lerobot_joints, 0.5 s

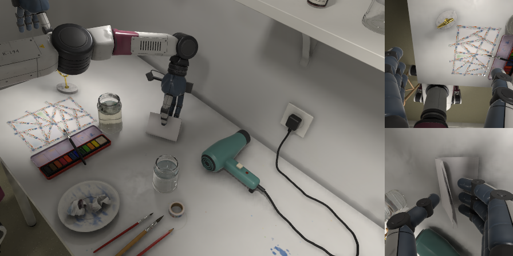R joints 119 0 -67 25 -131 98 128, 725 -413 791, -38 -20 -90, 79 43 -43, 27, tips 0 -23 145, 23 22 147, 0 22 147, -23 21 147. L joints 148 7 84 94 120 87 -6, 528 -58 974, 0 0 -100, 0 -100 0, 126, tips 0 76 145, 23 -74 147, 0 -74 147, -23 -74 147. Torso joints 66. Camera 173 -947 1481, 58 45 -68, 69 -71 13
{"right_j1.pos": 119.2, "right_j2.pos": -0.1, "right_j3.pos": -66.6, "right_j4.pos": 25.2, "right_j5.pos": -131.4, "right_j6.pos": 97.8, "right_j7.pos": 128.3, "right_grip.pos": 22, "right_thumb_x.pos": 0.0, "right_thumb_y.pos": -23.1, "right_thumb_z.pos": 144.7, "right_index_x.pos": 23.0, "right_index_y.pos": 21.6, "right_index_z.pos": 146.5, "right_middle_x.pos": 0.0, "right_middle_y.pos": 22.1, "right_middle_z.pos": 146.7, "right_ring_x.pos": -23.0, "right_ring_y.pos": 21.5, "right_ring_z.pos": 146.7, "left_j1.pos": 147.9, "left_j2.pos": 7.4, "left_j3.pos": 84.1, "left_j4.pos": 93.9, "left_j5.pos": 119.8, "left_j6.pos": 86.6, "left_j7.pos": -6.0, "left_grip.pos": 100, "left_thumb_x.pos": 0.0, "left_thumb_y.pos": 75.7, "left_thumb_z.pos": 144.9, "left_index_x.pos": 23.0, "left_index_y.pos": -74.1, "left_index_z.pos": 146.5, "left_middle_x.pos": 0.0, "left_middle_y.pos": -74.1, "left_middle_z.pos": 146.5, "left_ring_x.pos": -23.0, "left_ring_y.pos": -74.1, "left_ring_z.pos": 146.5, "t1.pos": 66.3}

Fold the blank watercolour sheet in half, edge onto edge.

{"right_j1.pos": 120.4, "right_j2.pos": -5.6, "right_j3.pos": -66.5, "right_j4.pos": 40.2, "right_j5.pos": -130.6, "right_j6.pos": 89.7, "right_j7.pos": 122.0, "right_grip.pos": 22, "right_thumb_x.pos": 0.0, "right_thumb_y.pos": -23.4, "right_thumb_z.pos": 144.7, "right_index_x.pos": 23.0, "right_index_y.pos": 21.5, "right_index_z.pos": 146.6, "right_middle_x.pos": 0.0, "right_middle_y.pos": 22.2, "right_middle_z.pos": 146.7, "right_ring_x.pos": -23.0, "right_ring_y.pos": 21.8, "right_ring_z.pos": 146.8, "left_j1.pos": 147.9, "left_j2.pos": 7.4, "left_j3.pos": 84.1, "left_j4.pos": 93.9, "left_j5.pos": 119.8, "left_j6.pos": 86.6, "left_j7.pos": -6.0, "left_grip.pos": 100, "left_thumb_x.pos": 0.0, "left_thumb_y.pos": 75.7, "left_thumb_z.pos": 144.9, "left_index_x.pos": 23.0, "left_index_y.pos": -74.1, "left_index_z.pos": 146.5, "left_middle_x.pos": 0.0, "left_middle_y.pos": -74.1, "left_middle_z.pos": 146.5, "left_ring_x.pos": -23.0, "left_ring_y.pos": -74.1, "left_ring_z.pos": 146.5, "t1.pos": 66.4}
